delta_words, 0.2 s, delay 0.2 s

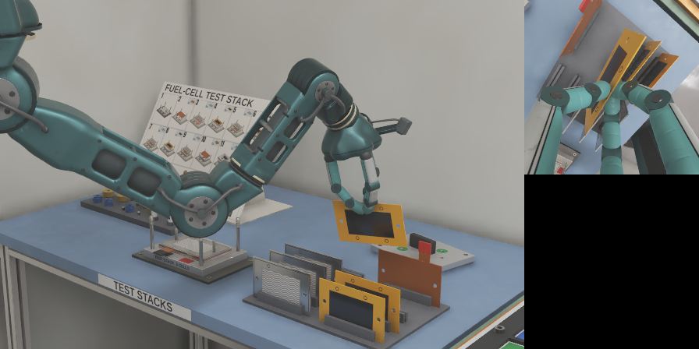R 175 446 1376, 24 97 -3, -56 11 -82, 0, tips 0 -10 151, 5 3 152, -6 3 152. Base. Camera 641, 0 27 96, 100 0 0

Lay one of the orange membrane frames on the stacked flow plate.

R left 58 down 2 away 45 tipaway 4 ccw 9 tipright 14 open 1t500509495i484490489m517491488 B500500500
